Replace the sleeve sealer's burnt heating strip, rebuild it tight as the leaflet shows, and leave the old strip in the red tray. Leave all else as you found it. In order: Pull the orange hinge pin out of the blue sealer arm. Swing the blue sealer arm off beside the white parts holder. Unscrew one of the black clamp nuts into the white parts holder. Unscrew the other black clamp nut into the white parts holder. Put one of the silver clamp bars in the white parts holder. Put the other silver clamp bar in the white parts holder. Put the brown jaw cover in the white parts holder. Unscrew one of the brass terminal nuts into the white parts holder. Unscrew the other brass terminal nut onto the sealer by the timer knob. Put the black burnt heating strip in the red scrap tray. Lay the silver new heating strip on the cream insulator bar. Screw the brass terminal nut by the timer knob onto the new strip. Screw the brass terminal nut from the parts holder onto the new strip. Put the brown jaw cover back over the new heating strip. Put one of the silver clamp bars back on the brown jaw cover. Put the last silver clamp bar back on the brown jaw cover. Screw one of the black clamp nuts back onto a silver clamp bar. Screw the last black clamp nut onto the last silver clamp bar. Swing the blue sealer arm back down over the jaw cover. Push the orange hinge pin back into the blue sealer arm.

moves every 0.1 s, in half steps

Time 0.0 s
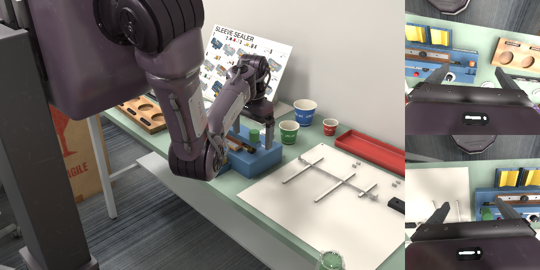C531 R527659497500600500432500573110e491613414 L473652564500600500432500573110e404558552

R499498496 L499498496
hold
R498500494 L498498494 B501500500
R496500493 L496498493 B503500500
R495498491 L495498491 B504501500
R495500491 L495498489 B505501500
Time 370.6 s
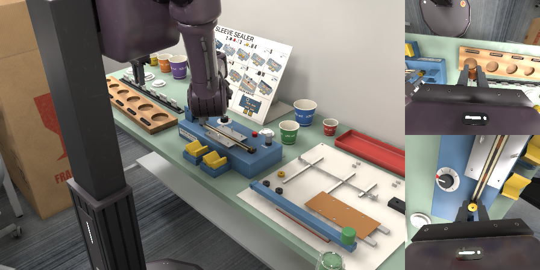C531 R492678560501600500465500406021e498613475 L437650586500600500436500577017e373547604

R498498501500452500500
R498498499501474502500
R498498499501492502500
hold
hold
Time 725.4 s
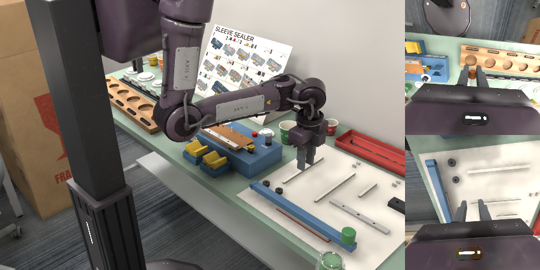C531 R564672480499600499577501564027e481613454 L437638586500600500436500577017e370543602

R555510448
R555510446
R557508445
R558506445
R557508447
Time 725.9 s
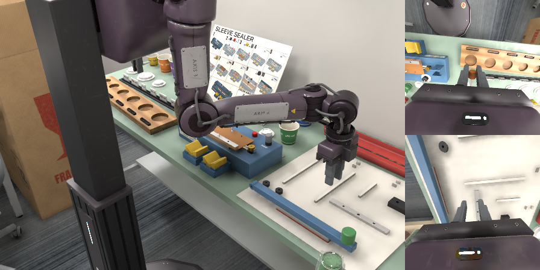C531 R578674467499600499577501564027e492614460 L437638586500600500436500577017e370543602

R556514450
R551520453
R538526461
R525530472
R514532483
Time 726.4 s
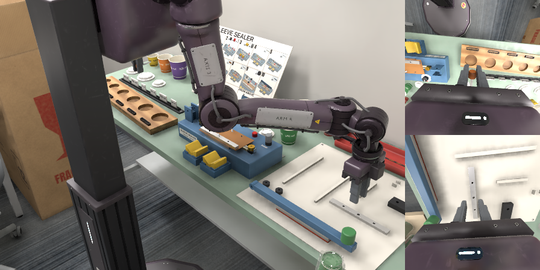C531 R592681455499600499577501564027e504613463 L437638586500600500436500577017e370543602

R506530494
R499522498
R498512499
R498506499
hold
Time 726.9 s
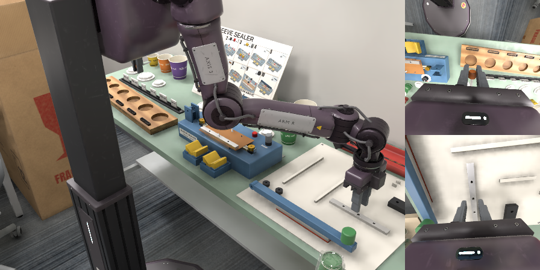C531 R592686454500600499577501564027e506613465 L437638586500600500436500577017e370543602

hold
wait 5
R498502499
R498506499
R499510498
R500510500
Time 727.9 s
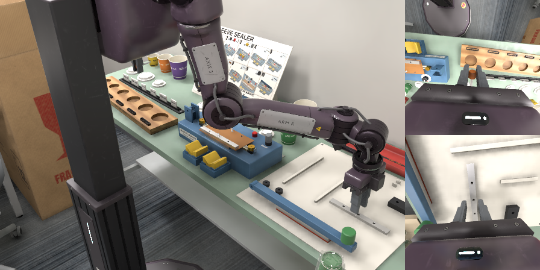C531 R592688454500600499577501564027e506613465 L437638586500600500436500577017e370543602

R500510500
R499510498
R499510498
R499510498
R501510498
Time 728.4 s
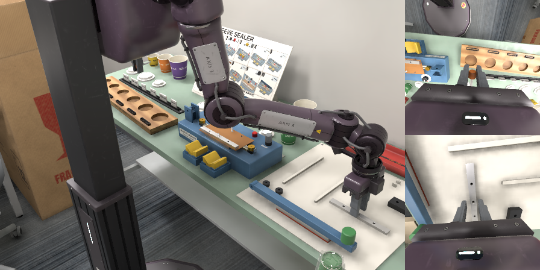C531 R592691454500600499577501564027e507613466 L437638586500600500436500577017e370543602

R499510498
R499510498
R499510498
R499506498
hold
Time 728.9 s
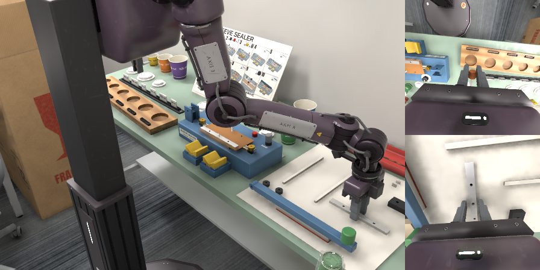C531 R593694454500600499577501564027e508612466 L437638586500600500436500577017e370543602

hold
R499500498500500500473
hold
hold
hold
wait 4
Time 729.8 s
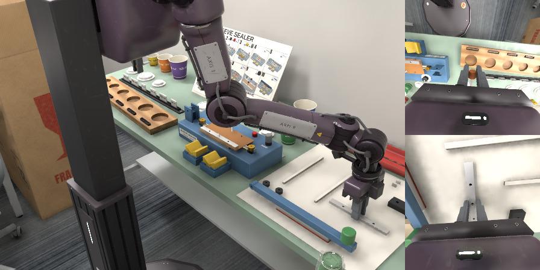C531 R593694454500600499577501564016e508612466 L437638586500600500436500577017e370543602

R498490501
R498482501
R498472499
R498464499
R498454501
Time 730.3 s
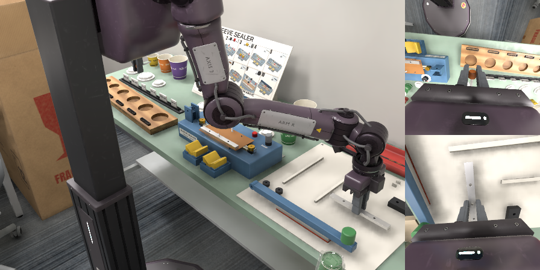C531 R593688454500600499577501564016e506613465 L437638586500600500436500577017e370543602

R493448504
R484444517
R474446533
R462454541
R455464545
